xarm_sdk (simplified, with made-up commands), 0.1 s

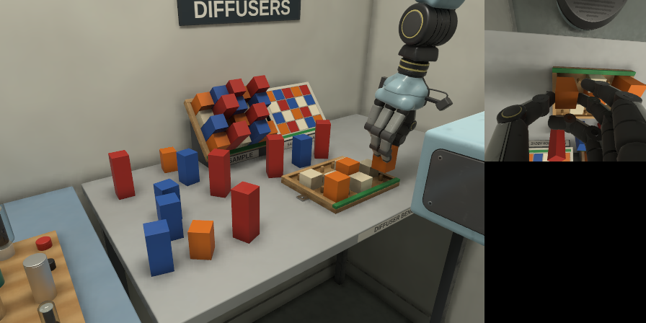R 505 -226 968, 14 6 -99, -1 100 6, 34, tips 0 -29 176, 30 37 178, 0 29 179, -30 -17 149. Base. Camera 22 512 1286, 77 -50 -40, -55 -83 -2
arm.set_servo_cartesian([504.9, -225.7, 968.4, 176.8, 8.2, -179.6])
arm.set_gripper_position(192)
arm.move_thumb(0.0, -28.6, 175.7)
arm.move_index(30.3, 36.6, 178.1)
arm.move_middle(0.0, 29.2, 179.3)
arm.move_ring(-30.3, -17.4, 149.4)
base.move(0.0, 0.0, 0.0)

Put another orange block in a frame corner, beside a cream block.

arm.set_servo_cartesian([506.2, -226.1, 958.3, 176.8, 8.2, -179.7])
arm.set_gripper_position(111)
arm.move_thumb(0.0, -17.6, 172.4)
arm.move_index(30.3, 36.1, 177.6)
arm.move_middle(0.0, 15.1, 175.2)
arm.move_ring(-30.3, -17.6, 148.8)
